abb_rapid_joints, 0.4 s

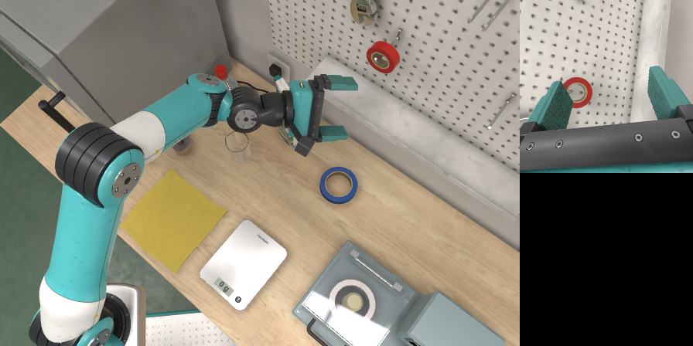R joints 38 39 93 54 -14 -89, 570 -627 1426, -2 -98 -20, -53 18 -83, 92. Torso joints 973. Camera 184 -498 2162, 35 5 -93, -9 -99 -9
MoveAbsJ [37.7,39.0,92.6,53.9,-13.9,-89.3], vmax, fine, tool0;
g_MoveTo 92.1;
Set_torso [972.7];

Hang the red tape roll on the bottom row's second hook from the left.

MoveAbsJ [37.5,38.2,94.9,54.5,-14.0,-88.3], vmax, fine, tool0;
